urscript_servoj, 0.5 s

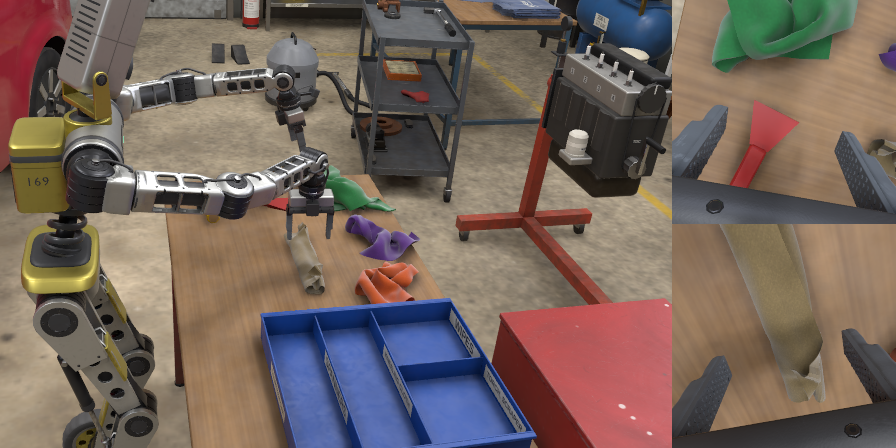R joints 78 -4 -77 40 72 -89 -42, 564 5 109, 1 1 -100, 100 -8 1, 90. L joints 81 45 -68 63 72 -87 20, 602 368 205, 25 2 -97, 9 -100 0, 88. Torso joints 433. Base. Camera 149 -1706 1130, 24 84 -49, 97 -23 7
servoj([1.3556, -0.0780, -1.3479, 0.6967, 1.2507, -1.5447, -0.7371]) # right
rq_move(46) # right
servoj([1.4071, 0.7882, -1.1822, 1.1020, 1.2536, -1.5186, 0.3539]) # left
rq_move(52) # left
set_torso([0.433])
set_base([0.000, 0.000, 0.0000])

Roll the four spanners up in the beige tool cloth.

servoj([1.3590, -0.0981, -1.3546, 0.6796, 1.2482, -1.5495, -0.8136]) # right
servoj([1.4163, 0.7981, -1.1726, 1.0726, 1.2567, -1.5212, 0.3127]) # left
rq_move(43) # left
